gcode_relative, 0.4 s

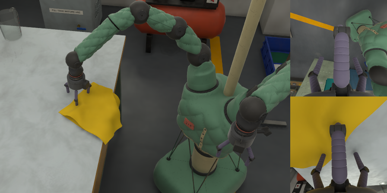R 563 -453 822, 3 -4 -100, 99 -12 3, 102. L 369 302 1046, 0 0 -100, 0 -100 0, 102. Camera 1048 569 2027, -46 -50 -73, -77 64 4

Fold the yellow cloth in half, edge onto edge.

T1 G91 G1 X-3.3 Y5.9 Z-0.1 A-0.5 B0.0 C15.6 S101.8
